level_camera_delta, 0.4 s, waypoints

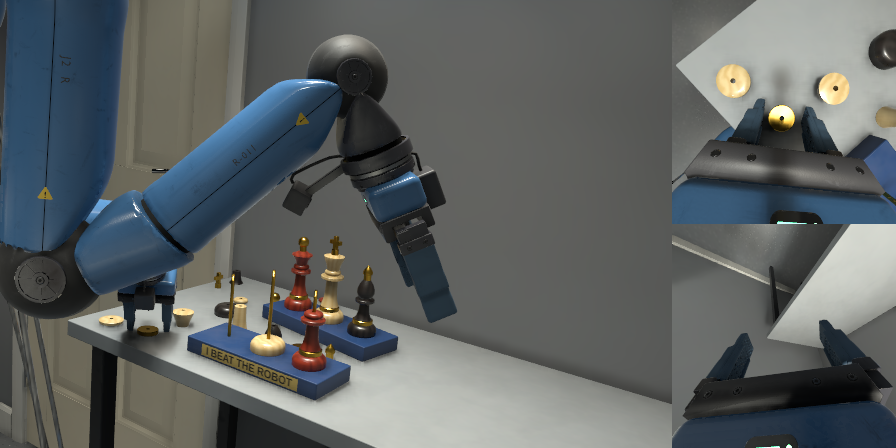R 110 186 660, 45 89 7, -10 -3 99, 94. L -296 447 1179, -6 88 47, 99 0 13, 53. Base. Camera 467, 2 19 98, 99 -10 0

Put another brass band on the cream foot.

R500500501500499500500 L500504499500502500463 B500500500
